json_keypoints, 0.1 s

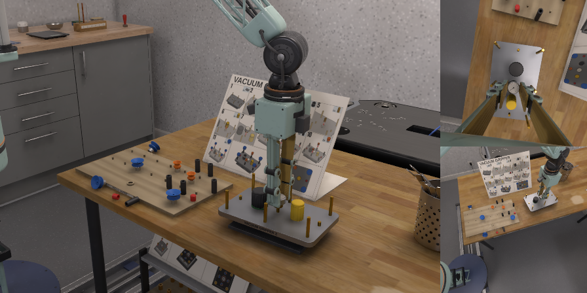R 936 375 102, 0 0 -100, -8 100 0, 35. Base. Camera 1532 -523 650, -61 70 -37, 75 66 0
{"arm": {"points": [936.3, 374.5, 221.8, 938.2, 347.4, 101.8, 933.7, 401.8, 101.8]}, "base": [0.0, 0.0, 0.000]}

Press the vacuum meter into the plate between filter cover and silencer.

{"arm": {"points": [936.3, 374.5, 220.8, 938.0, 352.7, 100.8, 934.3, 396.6, 100.8]}, "base": [0.0, -0.1, 0.000]}
